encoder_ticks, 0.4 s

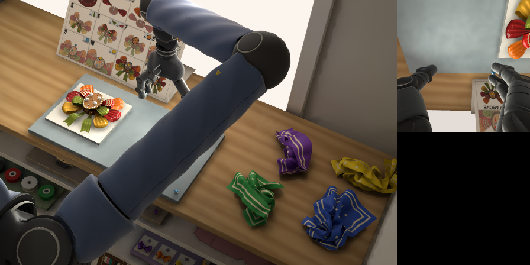R joints 121 24 -121 102 -69 24 79, 769 -103 92, 0 -3 -100, 8 100 -3, 120, tips 0 -72 177, 15 71 178, -15 70 178. Torso joints 555. Camera -436 -730 1416, 63 27 -73, 47 -88 8
3428,2323,676,3209,1258,2318,2944,120,0,-72,177,15,71,178,-15,70,178,555

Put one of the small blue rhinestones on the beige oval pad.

3430,2309,696,3220,1250,2323,2971,120,0,-72,177,15,71,178,-15,70,178,555
